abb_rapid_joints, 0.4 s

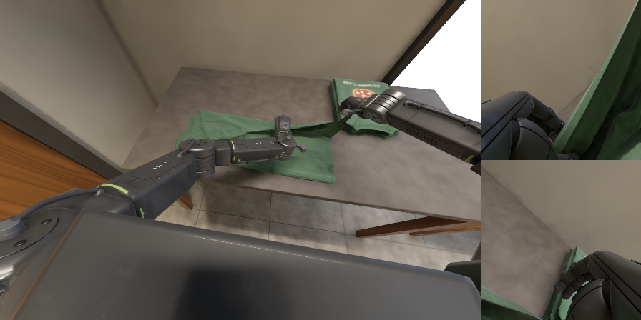R joints 82 56 -98 89 47 -40 56, 643 -308 129, 18 0 -98, 98 0 18, 35, tips 13 15 104, 17 63 106, 3 63 106, -11 64 102, -23 65 92. L joints 54 -4 -88 59 -20 -64 97, 634 -102 41, 57 0 -82, -82 0 -57, 17, tips 13 -24 105, 18 -51 106, 3 -55 105, -10 -53 102, -24 -60 92. Torso joints 753. Base. Camera 121 8 586, 50 8 -86, 16 -99 0
T_ROB_R: MoveAbsJ [82.5,56.3,-98.3,88.7,47.4,-39.9,55.6], vmax, fine, tool0;
T_ROB_R: g_MoveTo 35.1;
T_ROB_R: Set_thumb [12.8,15.5,104.3];
T_ROB_R: Set_index [17.4,63.2,105.5];
T_ROB_R: Set_middle [3.5,63.2,105.6];
T_ROB_R: Set_ring [-10.6,63.6,101.9];
T_ROB_R: Set_little [-23.0,65.1,91.9];
T_ROB_L: MoveAbsJ [54.3,-4.2,-87.8,58.9,-20.2,-63.7,96.8], vmax, fine, tool0;
T_ROB_L: g_MoveTo 16.6;
T_ROB_L: Set_thumb [13.0,-23.9,104.7];
T_ROB_L: Set_index [17.5,-51.0,105.7];
T_ROB_L: Set_middle [3.5,-55.2,105.0];
T_ROB_L: Set_ring [-10.4,-53.3,102.0];
T_ROB_L: Set_little [-23.6,-60.0,92.2];
Set_torso [752.7];
Set_base [0.0,0.0,0.0];

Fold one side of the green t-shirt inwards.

T_ROB_R: g_MoveTo 34.9;
T_ROB_R: Set_thumb [12.7,15.6,104.2];
T_ROB_R: Set_index [17.4,63.6,105.7];
T_ROB_R: Set_ring [-10.6,63.5,101.9];
T_ROB_R: Set_little [-22.8,64.7,91.8];
T_ROB_L: g_MoveTo 1.0;
T_ROB_L: Set_thumb [13.1,-31.5,104.7];
T_ROB_L: Set_index [17.5,-40.4,104.9];
T_ROB_L: Set_middle [3.5,-47.7,105.0];
T_ROB_L: Set_ring [-10.4,-45.1,102.0];
T_ROB_L: Set_little [-23.0,-51.4,92.2];
Set_base [-0.2,-0.1,0.0];
